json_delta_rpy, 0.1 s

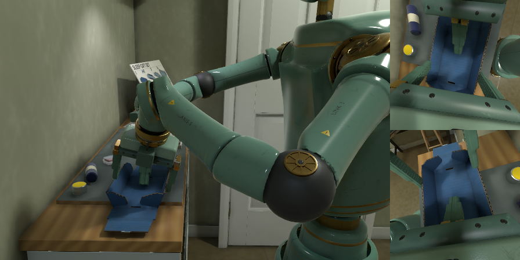R 537 115 28, 3 64 -77, 100 -4 1, 0. L 530 174 59, 22 -35 -91, -97 3 -24, 109. Base. Camera 424 818 349, -1 -96 -26, -100 1 1

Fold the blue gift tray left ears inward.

{"left": {"position": {"x": 4.4, "y": 0.1, "z": -0.5}, "rotation": {"roll": 0.0, "pitch": 0.8, "yaw": -0.1}}}
